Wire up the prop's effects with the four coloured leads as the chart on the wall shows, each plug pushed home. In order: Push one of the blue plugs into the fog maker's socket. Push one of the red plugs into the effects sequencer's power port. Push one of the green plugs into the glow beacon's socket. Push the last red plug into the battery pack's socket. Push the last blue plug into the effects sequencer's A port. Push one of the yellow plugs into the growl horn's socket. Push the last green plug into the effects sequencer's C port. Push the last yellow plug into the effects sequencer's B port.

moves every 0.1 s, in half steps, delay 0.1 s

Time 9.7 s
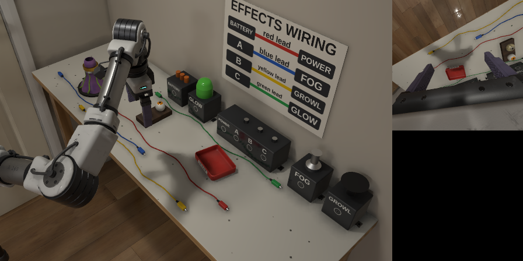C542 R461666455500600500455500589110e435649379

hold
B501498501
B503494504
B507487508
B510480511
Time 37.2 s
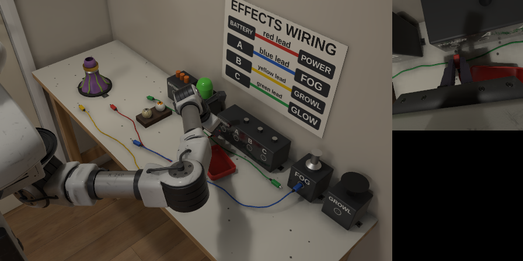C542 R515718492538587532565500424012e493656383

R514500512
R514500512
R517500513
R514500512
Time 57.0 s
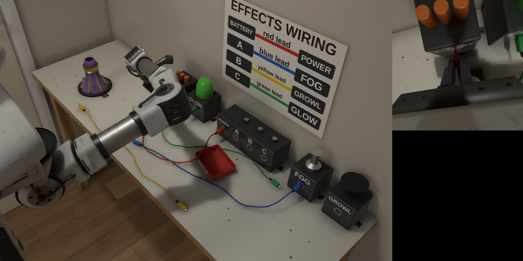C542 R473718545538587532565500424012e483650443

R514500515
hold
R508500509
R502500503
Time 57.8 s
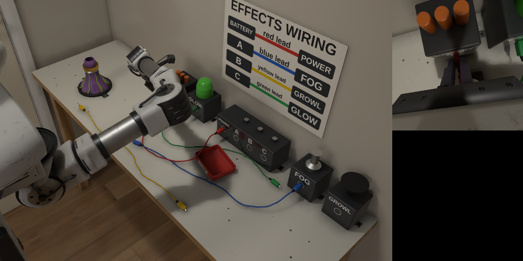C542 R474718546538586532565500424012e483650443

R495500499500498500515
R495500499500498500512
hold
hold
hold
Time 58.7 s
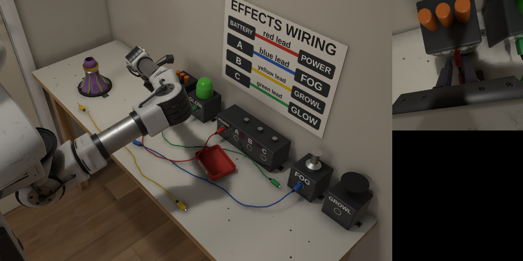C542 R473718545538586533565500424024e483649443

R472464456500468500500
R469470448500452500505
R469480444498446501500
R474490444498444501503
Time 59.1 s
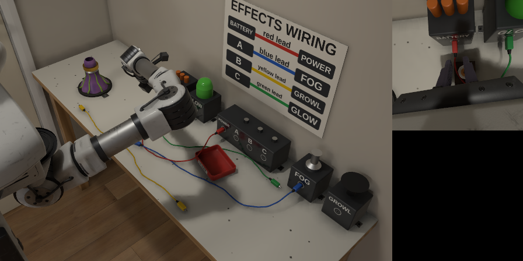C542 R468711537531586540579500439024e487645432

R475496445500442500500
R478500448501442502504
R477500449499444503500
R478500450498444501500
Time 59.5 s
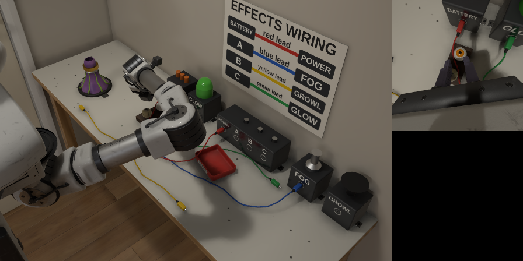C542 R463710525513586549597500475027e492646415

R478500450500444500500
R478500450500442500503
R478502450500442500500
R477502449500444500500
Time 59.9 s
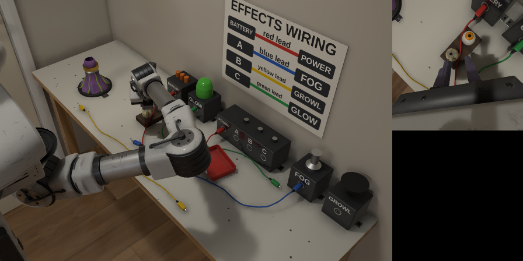C542 R458709515493587550599500515031e494652401

R478506448498444501500
R480508447498444501500
R478514448500442500500
R477522446500444500503
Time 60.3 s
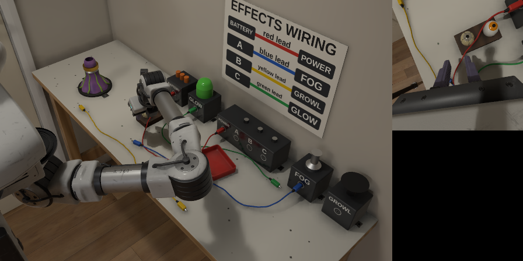C542 R453710504474587542585500553031e496661393

R478530448498446501500
R481532453498454501500
R485532463500466500500
R489524474500480500500
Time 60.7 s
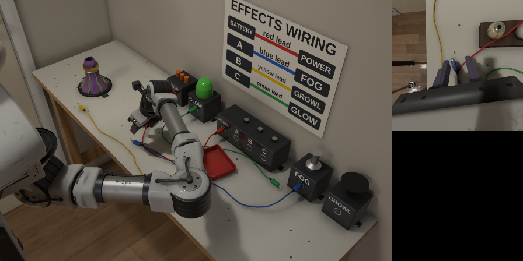C542 R449716493460586530559500581034e496671388

R496512489
hold
hold
R500500500
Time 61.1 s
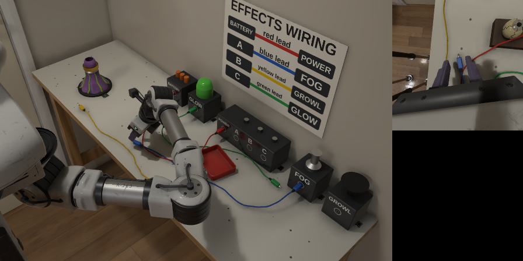C542 R448719490457586526552500586034e496674387

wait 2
R500518500500502500486
R499534498
R499540498
R500534500
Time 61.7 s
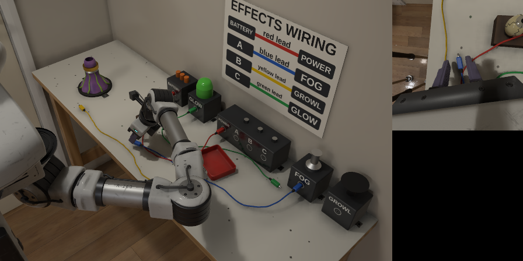C542 R447722490457586526553500585034e496675387

R501524502
R501514502499500498476
hold
hold
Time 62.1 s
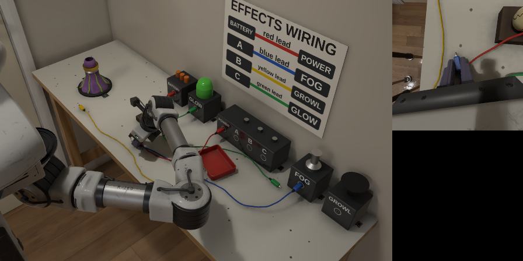C542 R448727490457587526552500585012e496677387

hold
R502500499
R502484499
R500466500
R500454500
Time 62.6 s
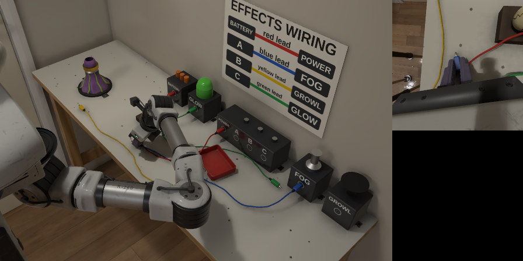C542 R448726490458587526552500585012e496677387

R500456500
R500474500
hold
R500500500
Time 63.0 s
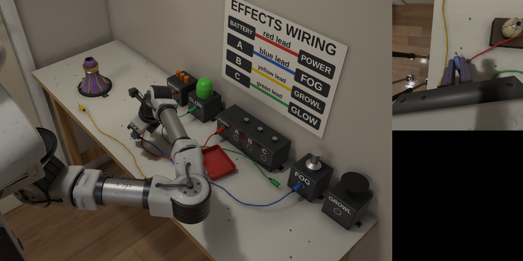C542 R448718490458587526553500585012e496673387

hold
R503498501501502502500
R513488499501510502500
R527478495500520500500
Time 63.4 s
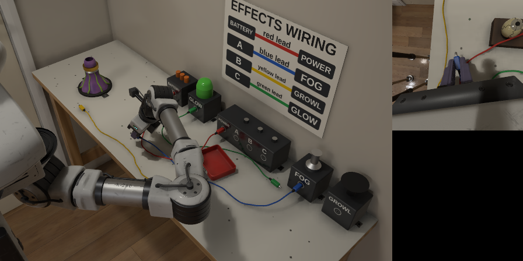C542 R448718490457586527553500585012e496673387

R549468492500534500500
R567466491500544500500
R576472490500550500500
R578482491500554500500
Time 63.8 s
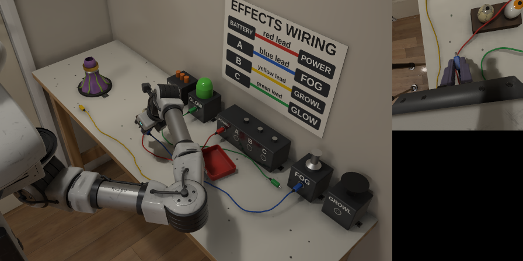C542 R459712488466586537573500568012e494669379

R577492492500556500500
R574498491500556500500
R571500490499554498500
R570498489499554498500
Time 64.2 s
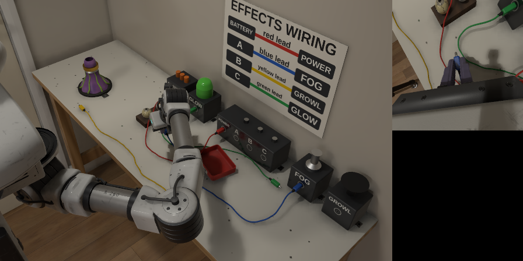C542 R475710486483586547594501534012e490663369

R569498487500554500500
R566500486500554500500
R568500485500556500500
R569498487499556498500
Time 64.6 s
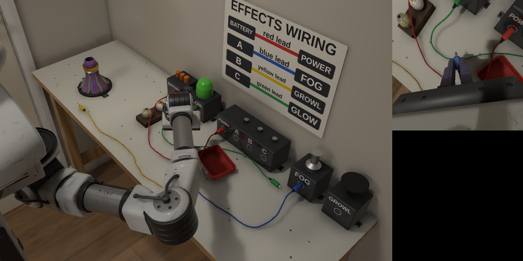C542 R489710484502587550600501495012e487657364

R572500488499554498500
R573502487500554500500
R576506487500556500500
R581512487499556498500
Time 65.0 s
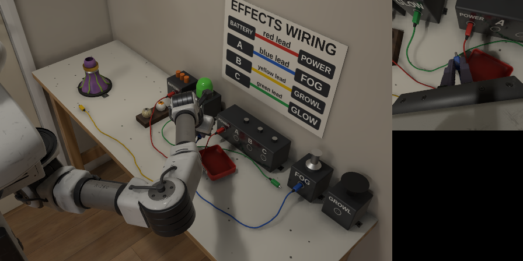C542 R505710481521587545590501457012e486650364

R578524491499552498500
R574536491500548500500
R560534499502534499500
R546522507501518497500
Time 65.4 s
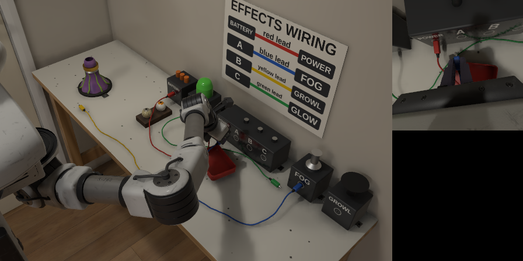C542 R520716479536587534569500428012e487649370

R526510508499508498500
hold
hold
hold
hold
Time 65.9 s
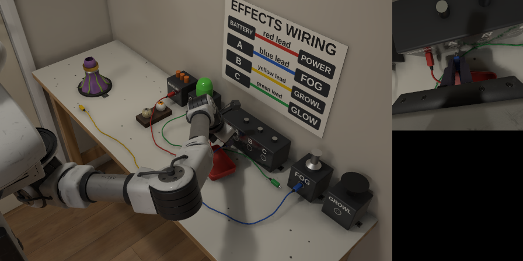C542 R525718480538587532565500424012e489650373

R507500508
R513498513
R514500515
R513500511
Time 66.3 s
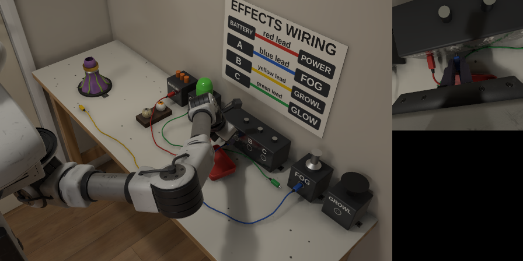C542 R527718482538587532565500424012e490650375

R513500511
R514498515
R514498515
R513498513
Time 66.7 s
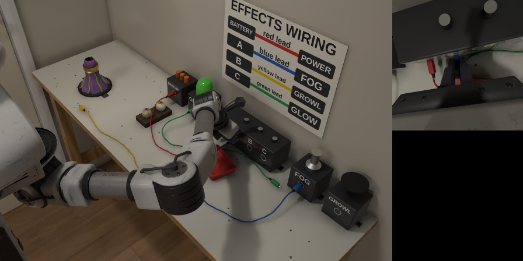C542 R529718483537587531565499424012e491651377

R511498510
R508498509
R502498503
R497498499
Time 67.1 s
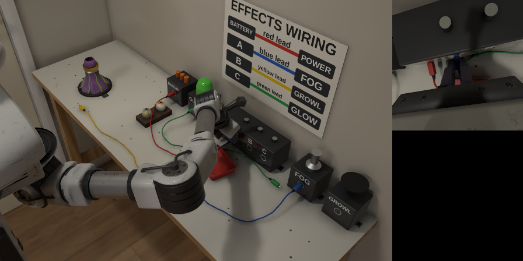C542 R529718484537588531565499424012e491651378

R496498498
hold
hold
R496498500501500502514
R496498500501500502512
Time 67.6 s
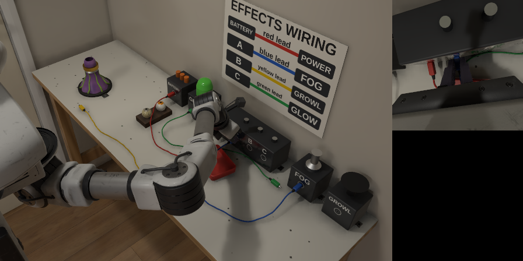C542 R529718484538587532565499424012e491651377

hold
hold
hold
hold
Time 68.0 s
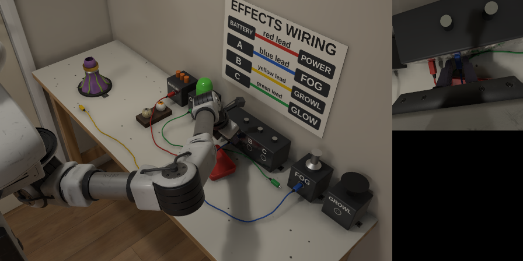C542 R528718484538587533565500424024e491651377

R495494491
R482480478500502500500
R468468461500516500500
R454464441499536498505
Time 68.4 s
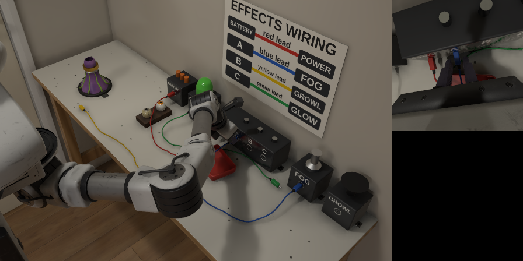C542 R526715481538587532564500423024e490650375

R445472430500550500503e478476467
R445482423500558500500e490510467
R451492425500560500500e495512475
R453498425498560501500
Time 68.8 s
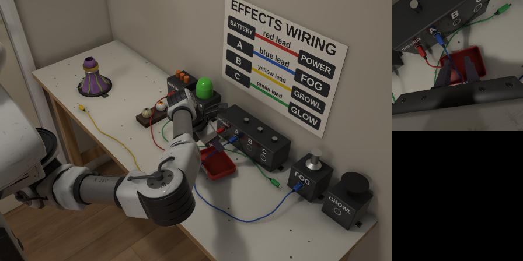C542 R515710466548586517532500405027e485646367

R454502427498560501503
R456504429498560501500e498502497
R457502430498560501504e504522495
R454500430498562501500e502514496
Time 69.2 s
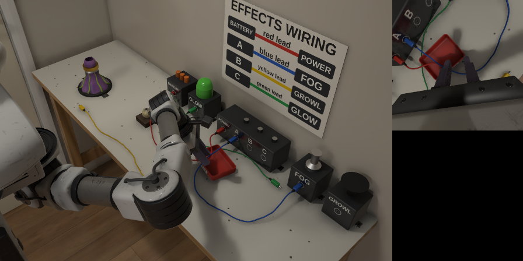C542 R506710451550586496491500400031e484645365

R454500430498562501500
R454506427498560501500
R456520426500560500503
R456534429500558500500
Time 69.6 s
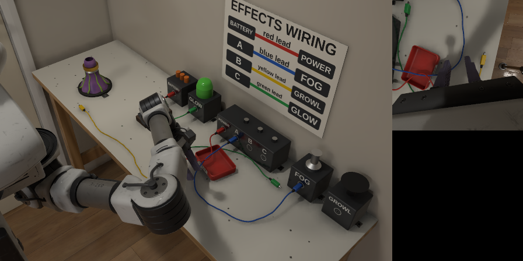C542 R496710436544587475450500413034e483646363

R460540440498550501500
R468542454498536501500e498508489
R480532470498522501500e498496492
R491516485e497492495
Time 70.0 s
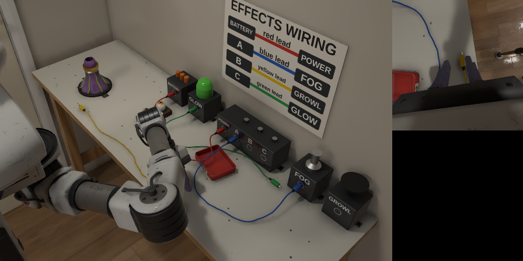C542 R489719425534586463425500434034e482648360

hold
hold
hold
R498518501500500500486
R497534502
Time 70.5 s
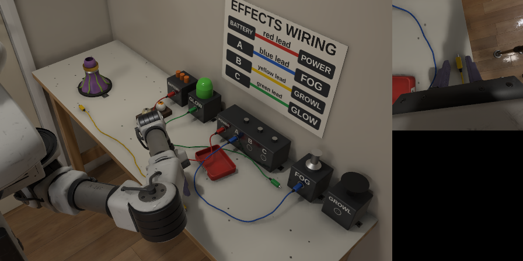C542 R488720424533586462424500435034e482647359

R498538501
R500532500
R500522500
R499514503501500502480
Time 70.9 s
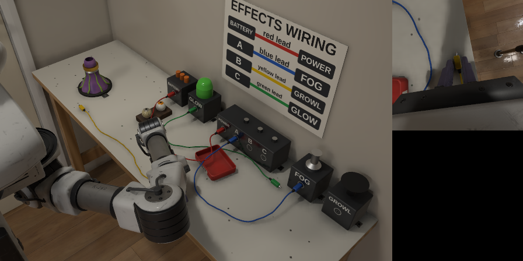C542 R488727424532586462424500435020e484650361

hold
hold
hold
R498500501
R498484501
